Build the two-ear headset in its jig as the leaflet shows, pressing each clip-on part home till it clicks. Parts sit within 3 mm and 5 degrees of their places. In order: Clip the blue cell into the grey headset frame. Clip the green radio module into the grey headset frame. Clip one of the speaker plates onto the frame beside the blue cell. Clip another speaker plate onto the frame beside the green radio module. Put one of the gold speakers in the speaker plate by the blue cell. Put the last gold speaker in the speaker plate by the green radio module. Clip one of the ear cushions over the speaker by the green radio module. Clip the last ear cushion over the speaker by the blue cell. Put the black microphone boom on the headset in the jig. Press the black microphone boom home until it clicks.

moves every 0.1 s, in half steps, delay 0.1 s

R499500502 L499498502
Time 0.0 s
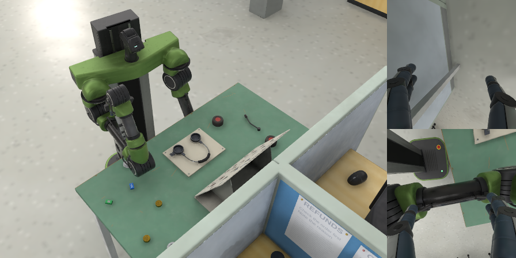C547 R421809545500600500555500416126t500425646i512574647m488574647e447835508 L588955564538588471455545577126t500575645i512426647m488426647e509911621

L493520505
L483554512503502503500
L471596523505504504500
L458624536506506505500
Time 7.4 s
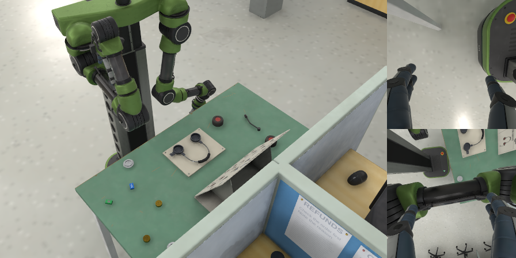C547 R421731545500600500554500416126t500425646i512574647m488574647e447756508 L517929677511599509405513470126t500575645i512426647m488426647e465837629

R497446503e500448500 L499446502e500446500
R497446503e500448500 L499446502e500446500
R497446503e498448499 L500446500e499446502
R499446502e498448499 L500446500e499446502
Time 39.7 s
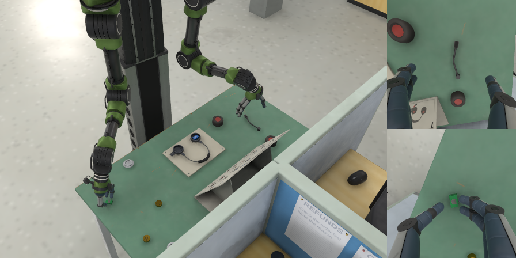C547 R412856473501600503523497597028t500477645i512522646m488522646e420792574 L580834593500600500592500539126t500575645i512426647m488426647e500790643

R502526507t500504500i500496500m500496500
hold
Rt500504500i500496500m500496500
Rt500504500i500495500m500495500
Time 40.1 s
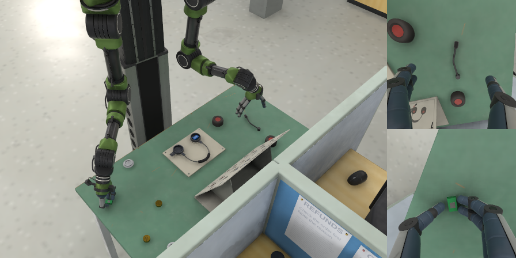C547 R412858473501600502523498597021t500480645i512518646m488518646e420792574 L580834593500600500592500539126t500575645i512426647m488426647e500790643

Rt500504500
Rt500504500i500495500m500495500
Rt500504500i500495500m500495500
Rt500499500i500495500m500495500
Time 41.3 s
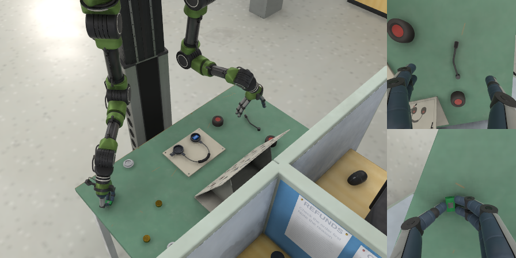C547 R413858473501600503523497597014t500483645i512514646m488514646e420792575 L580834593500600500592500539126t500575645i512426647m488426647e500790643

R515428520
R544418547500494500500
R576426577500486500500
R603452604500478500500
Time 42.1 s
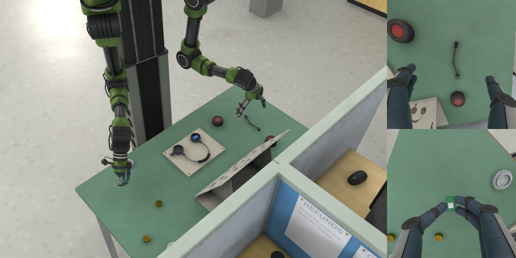C547 R435843496500600503506497600014t500483645i512514646m488514646e412789596 L580834593500600500592500539126t500575645i512426647m488426647e500790643

R615500618501454498500
R612500615501452498500
R611502611501450498500
R606502610501448498500
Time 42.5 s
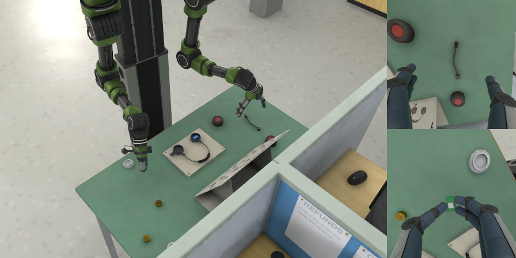C547 R454843514498600502481497598014t500483645i512514646m488514646e398786598 L580834593500600500592500539126t500575645i512426647m488426647e500790643

R605502609501446498500
R606502610503446497500
R608504611503446497500
R608520608504448498500
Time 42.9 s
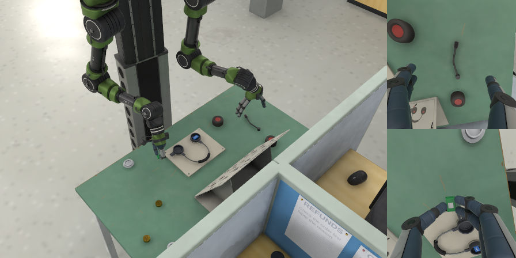C547 R474843533498600502450497586014t500483645i512514646m488514646e390786588 L580834593500600500592500539126t500575645i512426647m488426647e500790643

R598534598503454500500
R570542569501468498500
R539538541501482498500
R514526517
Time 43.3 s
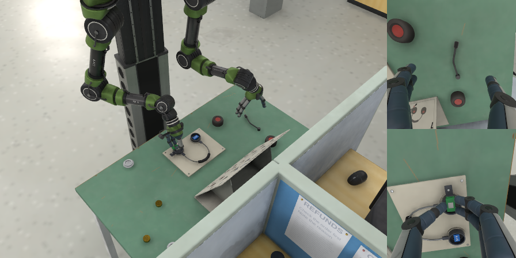C547 R486848545497600501434497575014t500483645i512514646m488514646e393788579 L580834593500600500592500539126t500575645i512426647m488426647e500790643

hold
hold
hold
hold
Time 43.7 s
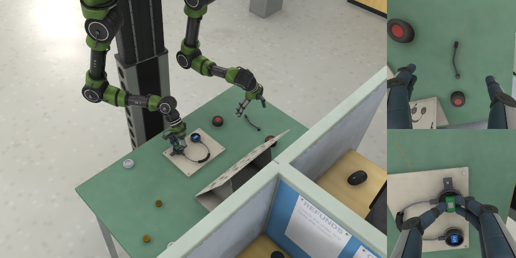C547 R487851546498600502432497573014t500483645i512514646m488514646e393788579 L580834593500600500592500539126t500575645i512426647m488426647e500790643

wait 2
R500502500
R500504497
R500504497
hold
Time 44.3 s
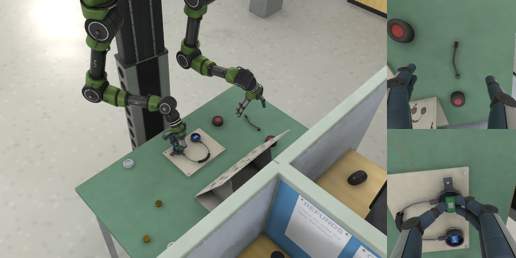C547 R487851546498600502432497573014t500483645i512514646m488514646e393788579 L580834593500600500592500539126t500575645i512426647m488426647e500790643

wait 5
R499500502t500502500i500498500m500498500
Rt500499500i500499500m500499500
Rt500498500i500502500m500502500
R499498502t500497500i500503500m500503500
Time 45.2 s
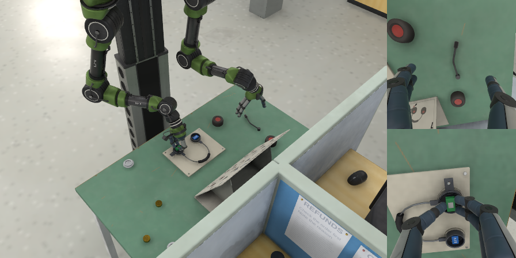C547 R487852546498600502432497573016t500482646i512514647m488514647e393788579 L580834593500600500592500539126t500575645i512426647m488426647e500790643

R499492502497500497500t500497500i500504500m500504500
R499488502495500493500t500499500i500504500m500504500
hold
hold
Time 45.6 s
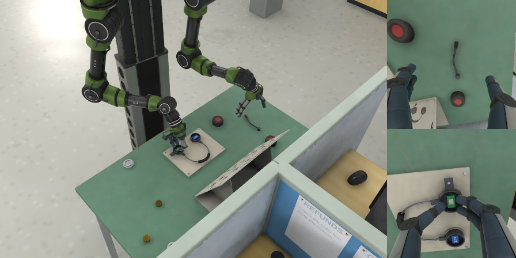C547 R487850546500600500432500573022t500480646i512518647m488518647e392787579 L580834593500600500592500539126t500575645i512426647m488426647e500790643

R499498502
hold
hold
R499500502t500505500i500495500m500495500
R497502500
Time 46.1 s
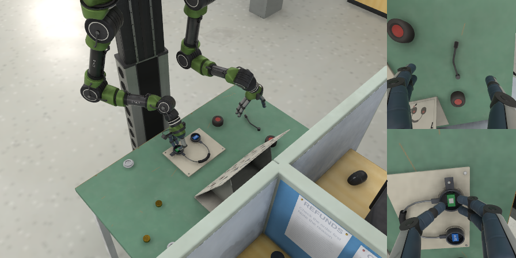C547 R487850546501600500432500573021t500481646i512518647m488518647e392787579 L580834593500600500592500539126t500575645i512426647m488426647e500790643

Rt500505500i500495500m500495500
Rt500505500i500495500m500495500
R500502500t500505500i500495500m500495500
R500504500t500505500i500495500m500495500
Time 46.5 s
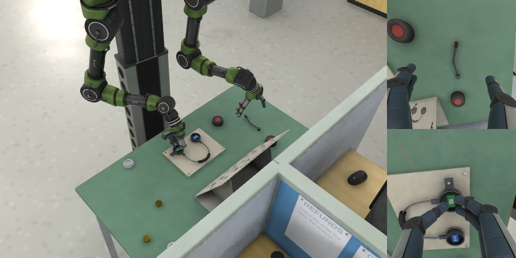C547 R487851546500600500432500573006t500488646i512511647m488511647e392787579 L580834593500600500592500539126t500575645i512426647m488426647e500790643

R500508500t500505500i500495500m500495500
R499512502t500505500i500495500m500495500
R499514502t500503500i500497500m500497500
R499516502t500504499i500497499m500497499
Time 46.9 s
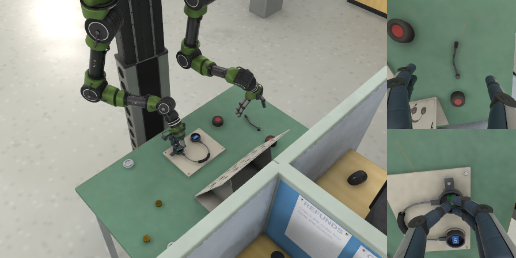C547 R487852546500600500432500573000t500493646i512507647m488507647e392787579 L580834593500600500592500539126t500575645i512426647m488426647e500790643

R499514502t500505498i500496498m500496498
R499514502
R496514502
hold
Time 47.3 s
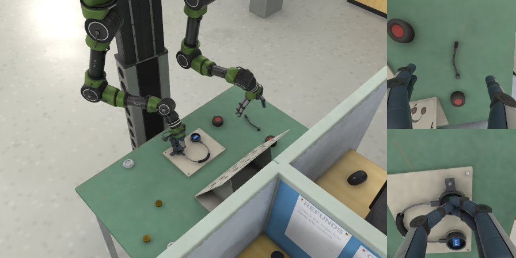C547 R488853546501600500432501573000t500495644i512505646m488505646e392787579 L580834593500600500592500539126t500575645i512426647m488426647e500790643

hold
hold
R496496505
R496480505
R496466505
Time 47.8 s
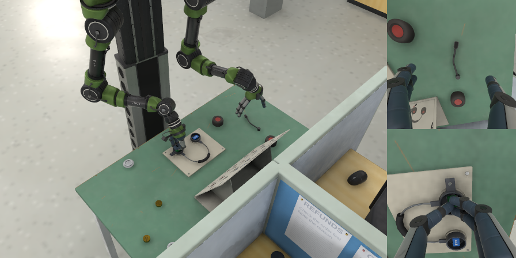C547 R487853546501600500432501573000t500495644i512505646m488505646e392787579 L580835593500600500592500539126t500575645i512426647m488426647e500790643

R499456502
R499466502
hold
hold
